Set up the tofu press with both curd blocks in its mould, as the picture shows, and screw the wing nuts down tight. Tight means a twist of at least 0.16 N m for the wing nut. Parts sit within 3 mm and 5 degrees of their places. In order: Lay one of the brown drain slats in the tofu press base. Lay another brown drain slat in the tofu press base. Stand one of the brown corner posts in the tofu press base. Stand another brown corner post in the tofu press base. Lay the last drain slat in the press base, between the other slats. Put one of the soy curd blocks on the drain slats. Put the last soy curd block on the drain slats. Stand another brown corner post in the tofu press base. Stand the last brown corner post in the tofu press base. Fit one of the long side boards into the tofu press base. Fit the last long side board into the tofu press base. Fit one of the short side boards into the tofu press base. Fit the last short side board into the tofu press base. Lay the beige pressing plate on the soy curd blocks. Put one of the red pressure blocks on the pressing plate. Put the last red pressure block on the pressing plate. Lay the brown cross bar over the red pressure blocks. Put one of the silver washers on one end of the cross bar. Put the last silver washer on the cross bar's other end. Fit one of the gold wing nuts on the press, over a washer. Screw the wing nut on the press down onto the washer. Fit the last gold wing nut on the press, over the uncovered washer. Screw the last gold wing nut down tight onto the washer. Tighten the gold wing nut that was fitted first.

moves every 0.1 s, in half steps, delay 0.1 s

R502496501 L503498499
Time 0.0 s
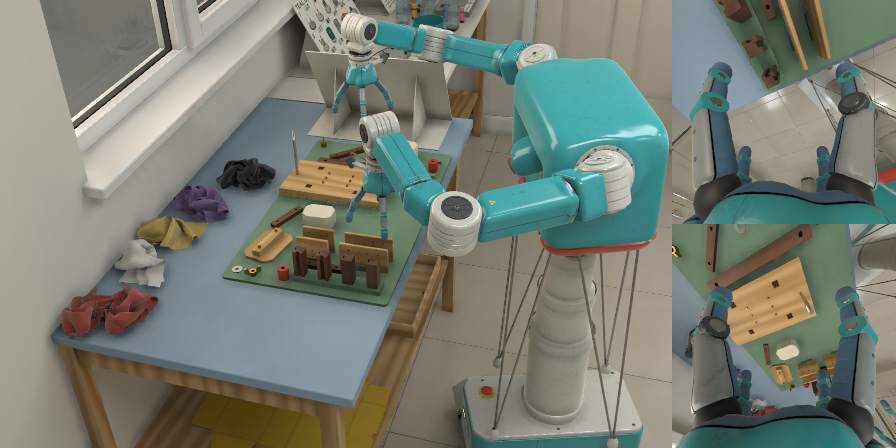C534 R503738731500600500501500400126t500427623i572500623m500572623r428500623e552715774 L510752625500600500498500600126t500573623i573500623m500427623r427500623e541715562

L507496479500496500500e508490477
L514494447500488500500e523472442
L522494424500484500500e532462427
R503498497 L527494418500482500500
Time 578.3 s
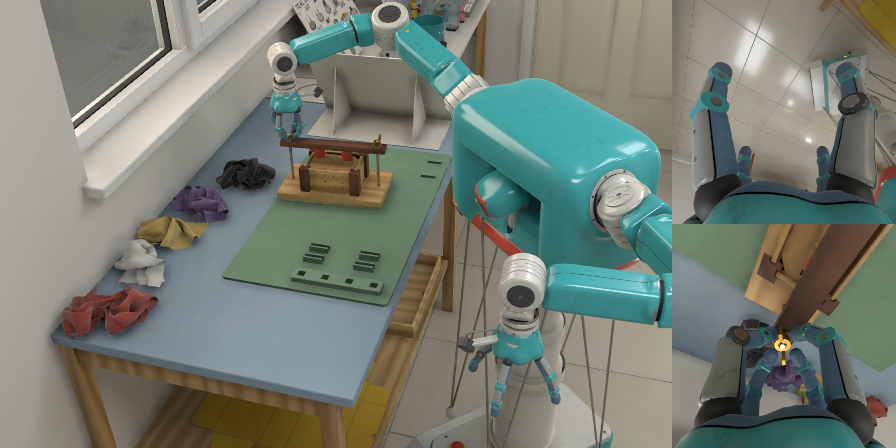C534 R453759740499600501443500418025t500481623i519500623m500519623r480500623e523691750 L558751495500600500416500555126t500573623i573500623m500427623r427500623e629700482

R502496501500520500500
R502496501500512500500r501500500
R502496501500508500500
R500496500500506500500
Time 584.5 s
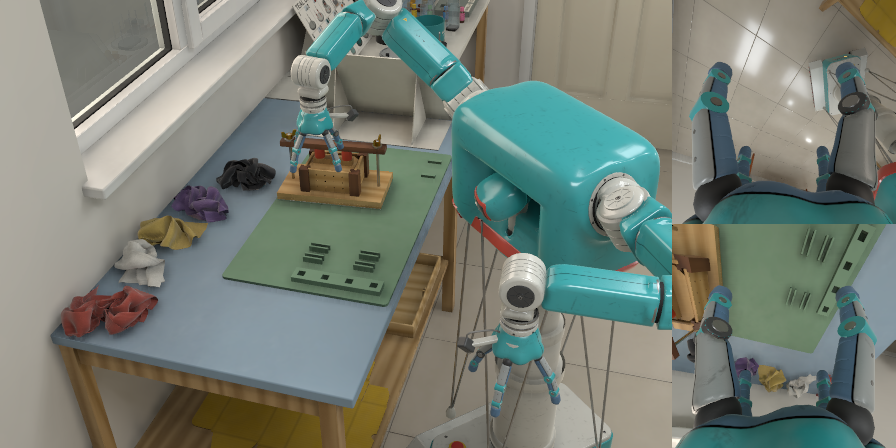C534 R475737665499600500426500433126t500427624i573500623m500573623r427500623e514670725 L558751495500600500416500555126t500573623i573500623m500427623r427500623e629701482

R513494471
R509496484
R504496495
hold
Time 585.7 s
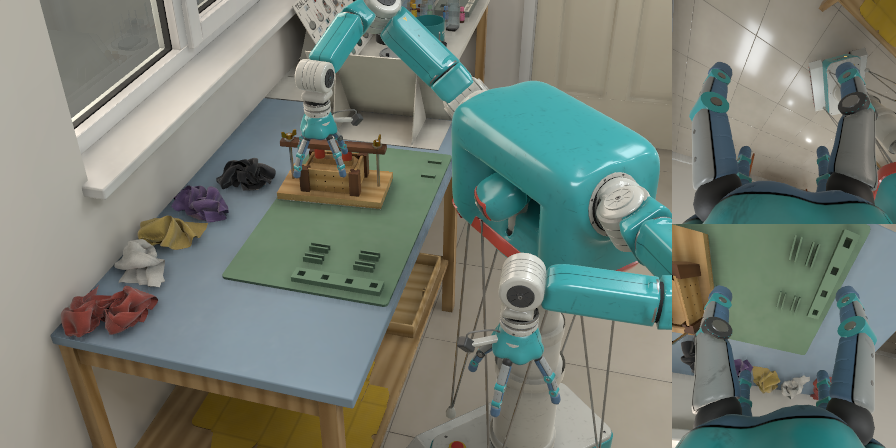C534 R477736661499600500426500433126t500427624i573500623m500573623r427500623e514669722 L558751495500600500416500555126t500573623i573500623m500427623r427500623e629701482

done
